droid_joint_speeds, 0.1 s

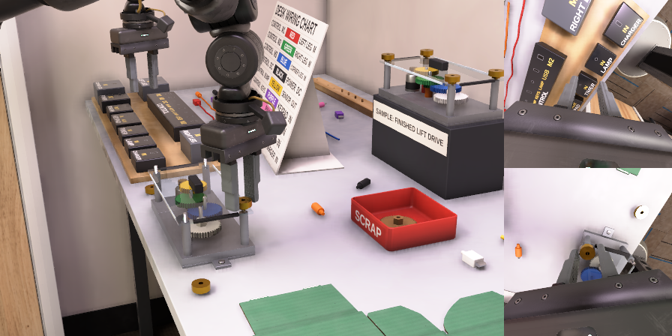R joints 117 43 -127 111 -66 12 -147, 493 -334 891, 0 0 -100, -85 -53 0, 32. L joints 119 29 -111 125 -70 17 -66, 434 192 954, 0 0 -100, -94 -33 0, 35. Torso joints 659. Base. Camera 251 -1207 1272, 27 90 -35, 95 -30 -3

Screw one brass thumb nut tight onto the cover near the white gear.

[0.00, 0.00, 0.00, -0.01, 0.00, 0.00, -0.02, 0.75, 0.00, -0.01, 0.00, 0.00, 0.00, 0.00, 0.00, 0.68, 0.000, 0.000, 0.000, 0.00]
